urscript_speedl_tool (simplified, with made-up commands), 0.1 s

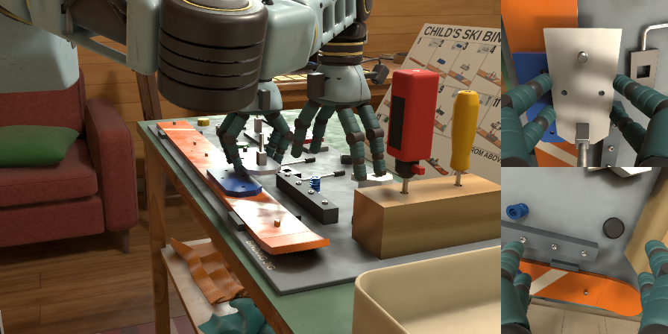R 122 221 744, 0 100 0, 57 0 -82, 112, tips 19 -66 131, 19 66 131, -19 66 131, -19 -66 131. L 7 265 895, -1 100 1, 94 1 34, 53, tips 19 33 130, 19 -36 131, -19 -36 131, -19 33 131. Base. Camera 1140, 0 30 95, 100 0 0

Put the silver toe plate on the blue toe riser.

right: speedl(in_tool([0.000, 0.000, 0.000, 0.00, 0.00, 0.00]), a=5)
right: rq_move(0)
right: set_thumb([0.000, 0.000, 0.000])
right: set_index([0.000, 0.000, 0.000])
right: set_middle([0.000, 0.000, 0.000])
right: set_ring([0.000, 0.000, 0.000])
left: speedl(in_tool([0.000, 0.000, 0.000, 0.00, 0.00, 0.00]), a=5)
left: rq_move(168)
left: set_thumb([0.000, 0.000, 0.000])
left: set_index([0.000, 0.000, 0.000])
left: set_middle([0.000, 0.000, 0.000])
left: set_ring([0.000, 0.000, 0.000])
set_base([0.000, 0.000, 0.00])
